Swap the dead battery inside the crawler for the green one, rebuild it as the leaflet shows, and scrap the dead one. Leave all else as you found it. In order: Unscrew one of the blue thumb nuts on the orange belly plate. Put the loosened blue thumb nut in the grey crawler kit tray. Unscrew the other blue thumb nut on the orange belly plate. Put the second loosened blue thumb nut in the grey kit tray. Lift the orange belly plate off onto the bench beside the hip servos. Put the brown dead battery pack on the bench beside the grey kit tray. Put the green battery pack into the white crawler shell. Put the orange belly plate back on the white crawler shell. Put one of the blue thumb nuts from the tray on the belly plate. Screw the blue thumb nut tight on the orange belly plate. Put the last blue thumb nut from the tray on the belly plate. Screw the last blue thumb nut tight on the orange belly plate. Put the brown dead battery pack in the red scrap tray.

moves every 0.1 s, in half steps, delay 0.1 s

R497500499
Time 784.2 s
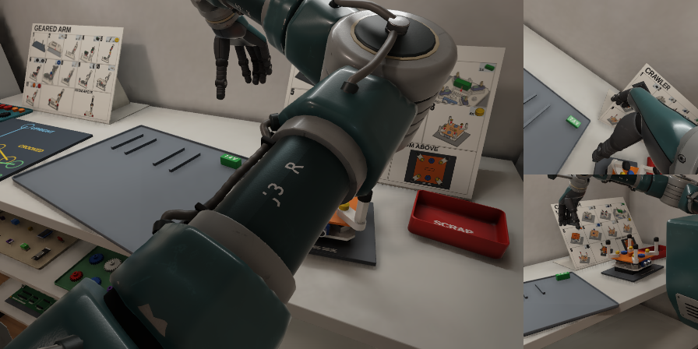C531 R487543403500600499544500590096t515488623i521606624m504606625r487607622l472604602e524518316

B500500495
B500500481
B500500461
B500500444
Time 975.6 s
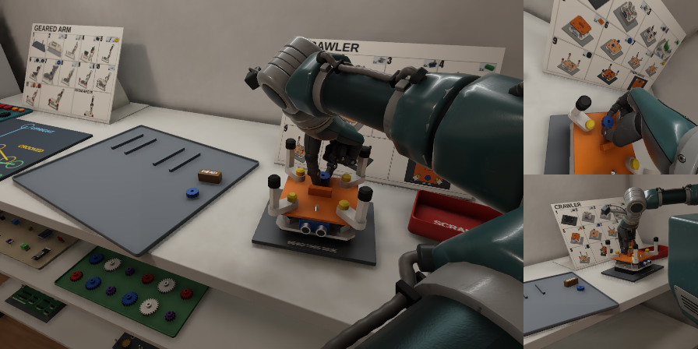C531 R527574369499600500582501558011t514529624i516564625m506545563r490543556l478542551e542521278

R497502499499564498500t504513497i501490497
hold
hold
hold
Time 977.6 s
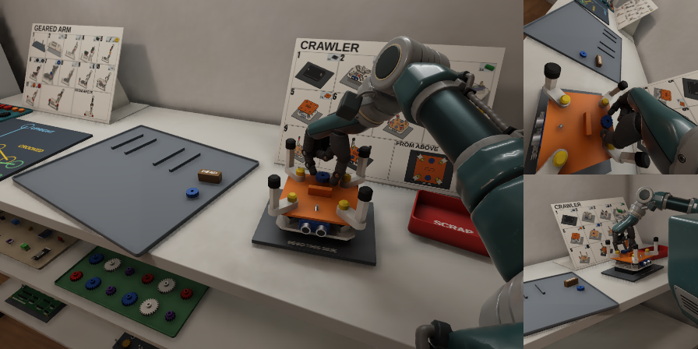C531 R527574369500600500427500568017t515524624i515570625m506543572r490541564l479539557e547543276

Rm500501502r500500502
Rm500501501
hold
Rl500500501
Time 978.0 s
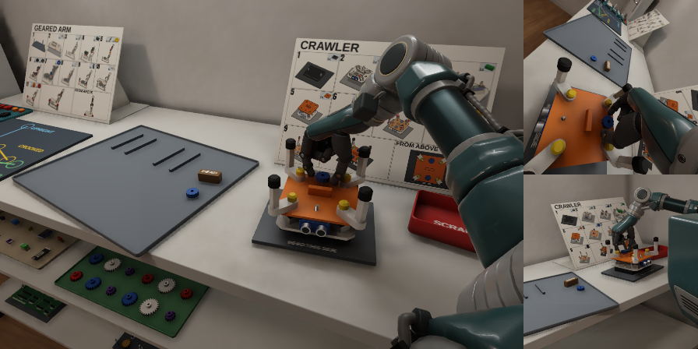C531 R527574369499600500421500561018t515524624i515570625m506544574r490541566l479539559e546543278

R498500501
hold
R498500501
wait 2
Rt500502500e496530506
R497498499499502498500t500505500i499497500
R497498499499504498500t500505500
R497498499502508499500t500505500i500496500
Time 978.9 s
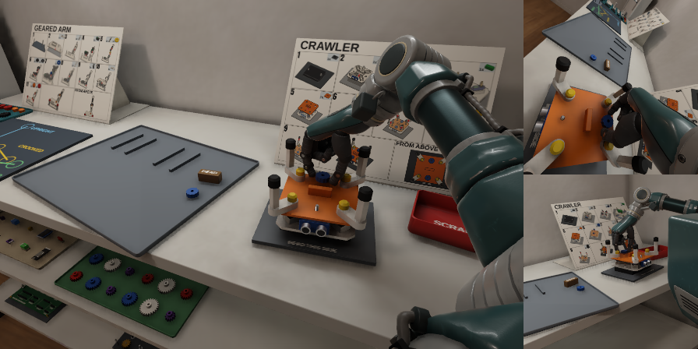C531 R527575369500600499422500562015t515526624i515568625m506544574r490541566l479539560e546543278

R497500499502514499500t500499500i500496500
R496500500500526500500t500499500i500496501
R496500500500554500500t500502499i500499500
R497500499500584500500t501509498i501495498m500500499r500500498l500501499
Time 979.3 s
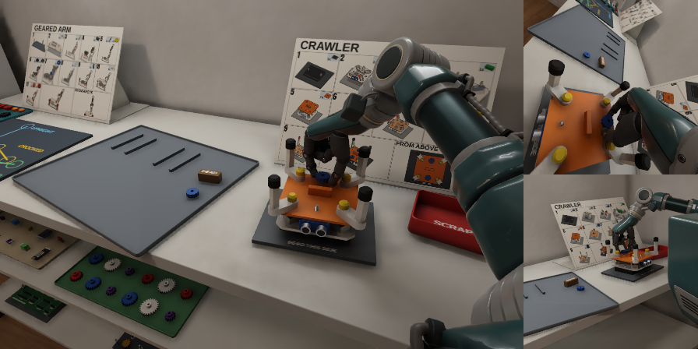C531 R527575369500600500431500573013t514526625i515565626m506544574r490541566l479539560e547543275

R497500497500600500500t502513497i502492497m500500497r500500497l501500497
R496500500500602500500t503514496i502488496e509510479
R496500501502602499500t503514496i502486496m500500497r500500497l501501497
R496500501502604499500t503515496m500500497r500500497l501500497
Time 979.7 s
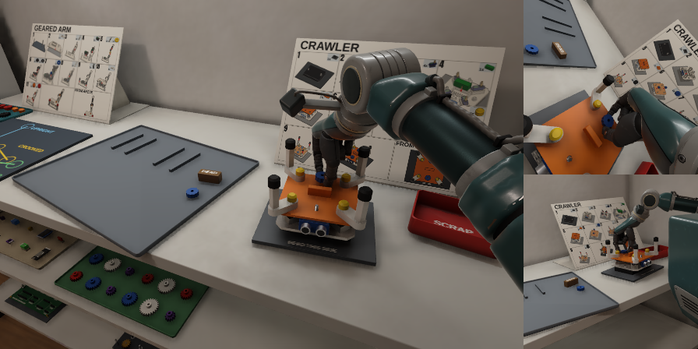C531 R527575369500600499493501600010t513529624i516564625m507544571r490541564l479539557e550541267

R496498500500608500500t504515496m500500497
R496498500500616500500m500500497r500500497l500500498
R496498501500622500500t505515496m500500497l500500498
R496498501499626498500
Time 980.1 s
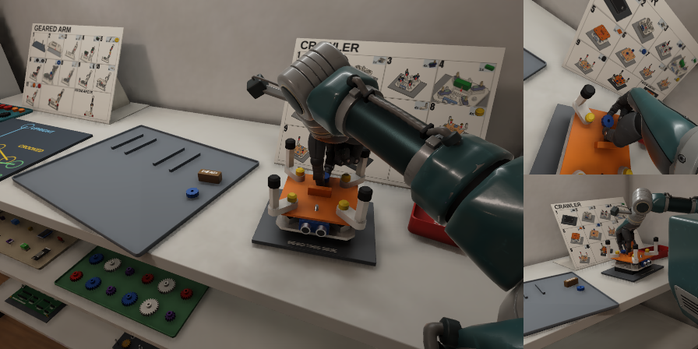C531 R527575368499600500565501576010t512529624i516564625m507544568r490541560l479539554e548538273

R494500502499624498500t506516496m500500497r500501497l500501498e443462589
R496498501499586496500e452452564
R496498501499540496500
R498498501t507516496m500501498r499501498l500501499
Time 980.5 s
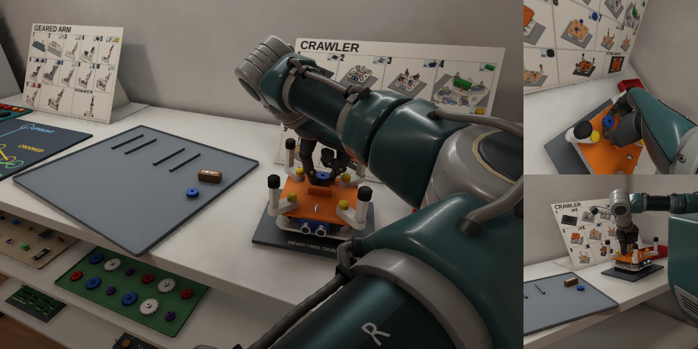C531 R527575368500600501599500516010t512529624i516564625m507544565r490541557l479540552e538532289

R498498501
R498498501498500501500
Rt506514497i501490497r500501499l500501500
R496498501500490500500t502506499i500496499r500501500e503488492
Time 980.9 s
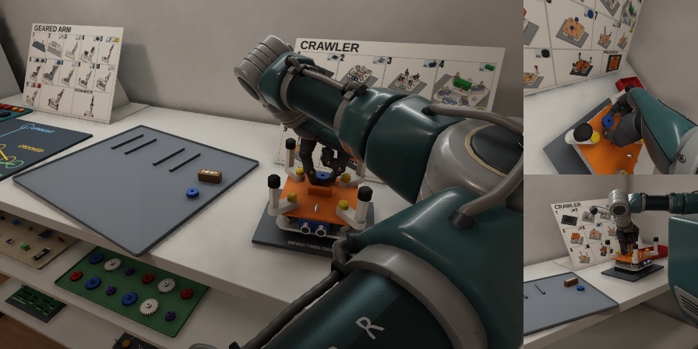C531 R527575368500600500599500514011t513529624i516564625m507545563r490542556l478541551e538531290

R496498501500474500500t499500500i500501500r500500501l500499500e511476478
R498496501498440501500t500499500r500499500l500499500
R498496501498404501500t500498500i501501500r500499500
R497496499500382500500t500498500i500502500
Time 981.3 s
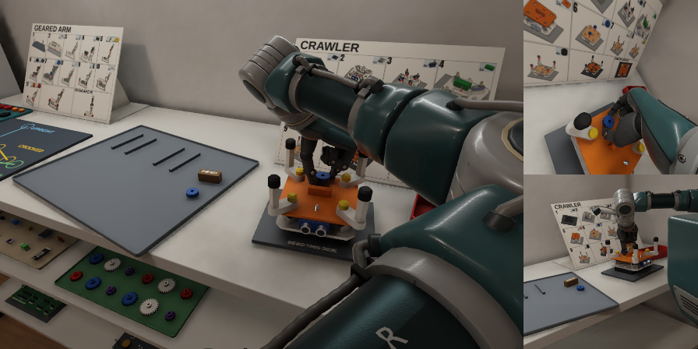C531 R527575369500600500591500542014t512527625i515566625m507545563r490542556l478541551e540528285

R497494499499378498500t500497500i500503500
R498496501499384498500i500502500
R497498503502390499500t501498500i500501500m500499504r500500503l501500501
R498500501501396502500t502499500i500501500m500499506r500499504l501499505
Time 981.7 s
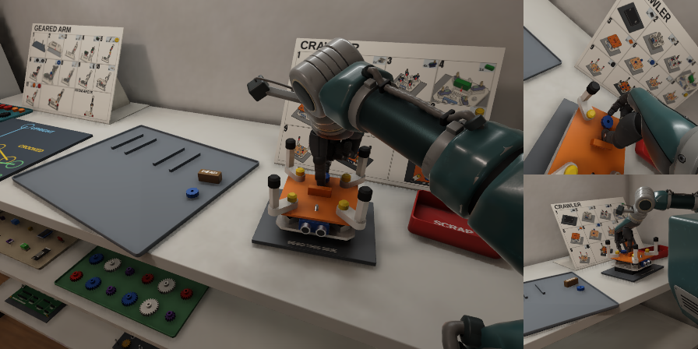C531 R527574369501600499531501595018t512524624i516568625m507545563r490542556l478541551e549533270

R498500501501400502500m500500506l501499504
R498498501501402502500m500500506r500499506
R496500501500400500500t501500500i499501500m500500505l501498503
R496502501500398500500m500500502r500500504e475544562
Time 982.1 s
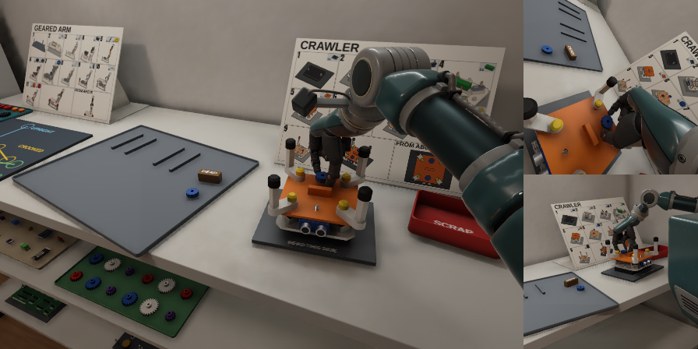C531 R527574369500600499462501593018t514523624i516569625m507544571r490540562l479540555e550541268

R496506500500408500500m499500502r500500502
R497506497501442502500l500500501
R497500497r500500501
Rm500500501l500501501
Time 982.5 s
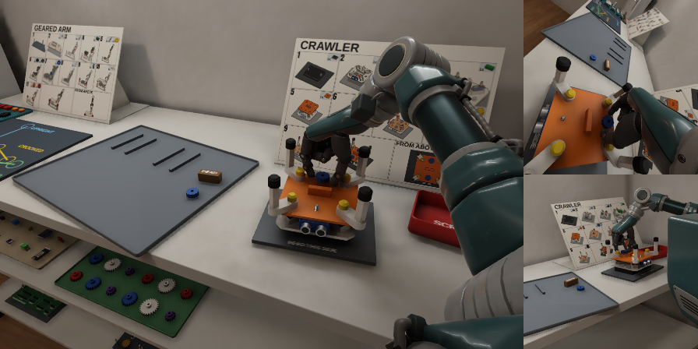C531 R527575369500600500421500561018t515524624i515570625m506544573r490540565l479538558e545547278

hold
Rt500504500i500497500l500501501
R498498501t500505500i500496500
R498498501499504498500t500505500i500495500
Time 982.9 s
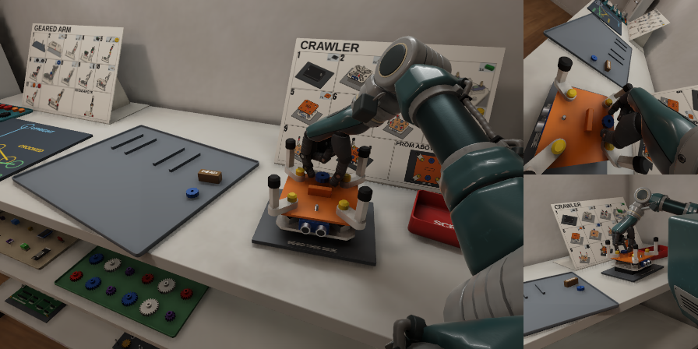C531 R526575369500600500421500561016t515525624i515569625m506543574r490540566l479539559e545547278

R498498501499506498500t500505500i500495500
R497498499502508499500t500501500i500497500
R496498500502514499500t501506498i501495498m500500499r500500499
R497500499500530500500t501510497i501491497m500500497r500500497l501500497
